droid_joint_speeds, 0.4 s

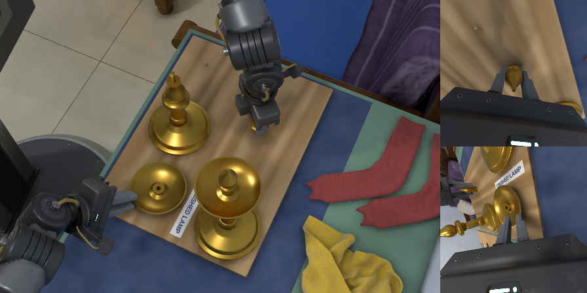R joints 63 48 -97 136 -26 -44 -23, 402 -103 844, 41 59 -70, -14 -71 -69, 12. L joints 96 10 -124 75 -60 13 12, 595 149 821, 0 1 -100, 58 -81 -1, 31. Torso joints 705. Camera 710 -479 1983, -13 42 -90, 96 28 -1

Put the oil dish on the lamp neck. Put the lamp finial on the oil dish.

[-0.31, 0.11, 0.09, -0.06, 0.40, 0.09, -0.04, 0.89, 0.00, 0.00, 0.00, 0.00, 0.00, 0.00, 0.00, 1.00, 0.000]
